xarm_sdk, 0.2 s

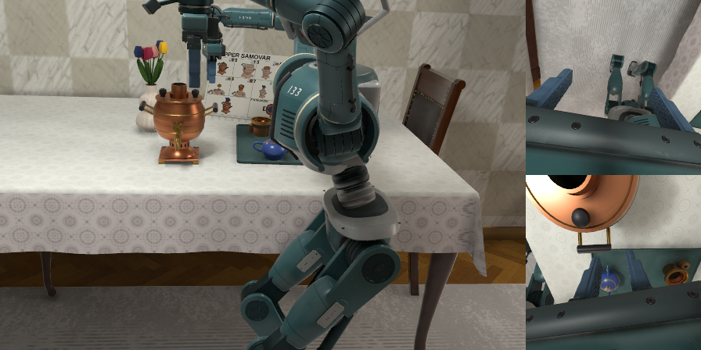R 310 -565 1056, 1 0 -100, 17 -99 0, 34. L 352 224 1230, 0 0 -100, 0 -100 0, 110. Base. Camera 334 1353 1466, -11 -92 -37, -99 9 5
right.set_servo_cartesian([309.6, -564.6, 1055.8, -180.0, -0.4, 9.7])
right.set_gripper_position(264)
left.set_servo_cartesian([351.9, 223.6, 1230.1, 179.9, 0.0, 0.1])
left.set_gripper_position(850)
base.move(0.0, 0.0, 0.0)

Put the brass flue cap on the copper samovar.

right.set_servo_cartesian([265.8, -577.5, 1037.4, -180.0, 0.3, 14.7])
left.set_servo_cartesian([351.7, 223.7, 1230.2, 180.0, 0.0, 0.1])
base.move(0.1, 0.1, 0.0)
